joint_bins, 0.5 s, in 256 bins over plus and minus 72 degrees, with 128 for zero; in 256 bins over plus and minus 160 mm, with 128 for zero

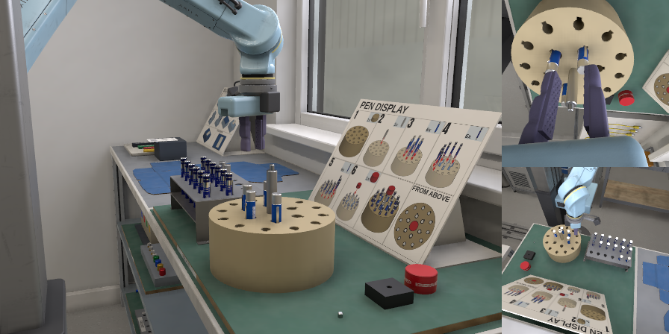R joints 40 37 -53 100 14 70 34, 183 -486 217, 0 0 -100, 36 -93 0, 24. Torso joints 524. Camera -627 -163 350, 92 -35 -20, -36 -93 0

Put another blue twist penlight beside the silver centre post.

124 132 143 113 120 132 110 85 128
